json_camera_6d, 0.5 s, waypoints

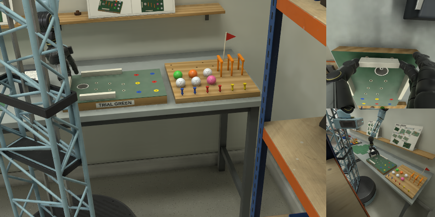R -421 -122 1813, 20 84 51, -11 -50 86, 104, tips 0 -68 176, 30 94 176, 0 59 178, -30 94 176. Base. Camera 832, -3 -87 -50
{"arm": {"position": [-0.421, -0.122, 1.813], "rotation": [-0.973, 0.231, 0.005, -0.114, -0.498, 0.860], "gripper": 0.104, "thumb": [0.000, -0.068, 0.176], "index": [0.030, 0.094, 0.176], "middle": [0.000, 0.059, 0.178], "ring": [-0.030, 0.094, 0.176]}, "base": [0.000, 0.000, 0.000]}

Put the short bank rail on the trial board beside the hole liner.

{"arm": {"position": [-0.420, -0.113, 1.818], "rotation": [-0.973, 0.230, 0.005, -0.114, -0.497, 0.860], "gripper": 0.089, "thumb": [0.000, -0.048, 0.177], "index": [0.030, 0.094, 0.176], "middle": [0.000, 0.028, 0.175], "ring": [-0.030, 0.095, 0.176]}, "base": [0.000, 0.000, 0.000]}
